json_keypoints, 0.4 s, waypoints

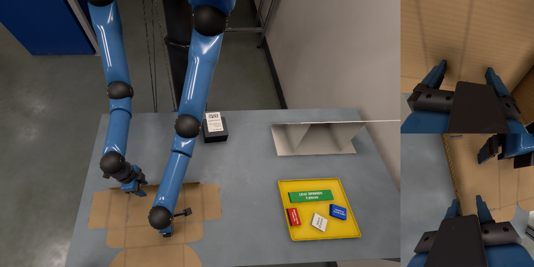R 599 137 92, 9 28 -96, 87 44 21, 41. L 666 284 15, 0 0 -100, -90 -44 0, 94. Base. Camera 652 407 894, -43 -16 -89, -38 93 2
{"right": {"points": [588.5, 104.0, 207.1, 572.3, 124.0, 86.0, 625.9, 151.0, 98.8]}, "left": {"points": [665.6, 284.4, 134.8, 615.0, 259.0, 14.7, 716.7, 309.5, 14.9]}, "base": [0.0, 0.0, 0.000]}

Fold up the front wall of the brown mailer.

{"right": {"points": [608.5, 112.4, 185.1, 606.6, 139.3, 66.6, 639.9, 155.4, 75.9]}, "left": {"points": [662.9, 283.9, 119.7, 611.4, 259.1, -0.2, 714.1, 308.7, -0.4]}, "base": [-0.1, 0.0, 0.000]}
